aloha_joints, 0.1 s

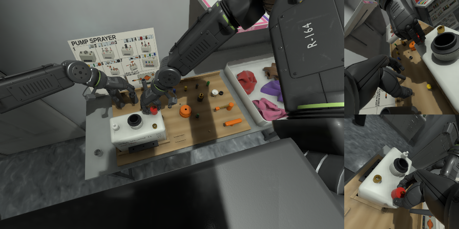R joints 116 15 -144 112 112 -11 -12, 418 -19 190, -2 -13 -99, 14 98 -14, 23, tips 12 21 104, 20 56 105, 5 56 105, -9 35 47, -18 35 43. L joints 83 42 -102 94 106 -42 -39, 511 88 192, 0 0 -100, -18 98 0, 49, tips 12 -8 104, 20 -69 105, 5 -70 105, -8 -34 55, -18 -33 50. Torso joints 850. Base. Head -15 61. Camera 118 -16 681, 46 -13 -88, -26 -97 0
[1.447, 0.731, -1.775, 1.646, 1.853, -0.735, -0.673, 0.61, 0.012, -0.008, 0.104, 0.020, -0.069, 0.105, 0.005, -0.070, 0.105, -0.008, -0.034, 0.055, -0.018, -0.033, 0.050, 2.020, 0.268, -2.511, 1.955, 1.957, -0.186, -0.217, 0.28, 0.012, 0.021, 0.104, 0.020, 0.056, 0.105, 0.005, 0.056, 0.105, -0.009, 0.035, 0.047, -0.018, 0.035, 0.043, 0.850, 0.000, 0.000, 0.000, -0.264, 1.068]

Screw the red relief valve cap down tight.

[1.445, 0.728, -1.776, 1.643, 1.851, -0.733, -0.673, 0.61, 0.012, -0.008, 0.104, 0.020, -0.070, 0.105, 0.005, -0.070, 0.105, -0.009, -0.034, 0.055, -0.017, -0.033, 0.049, 2.026, 0.266, -2.516, 1.999, 1.334, -0.202, 0.559, 0.10, 0.015, 0.039, 0.099, 0.018, 0.046, 0.102, 0.005, 0.047, 0.102, -0.009, 0.035, 0.047, -0.018, 0.035, 0.043, 0.851, 0.000, 0.000, 0.000, -0.264, 1.067]
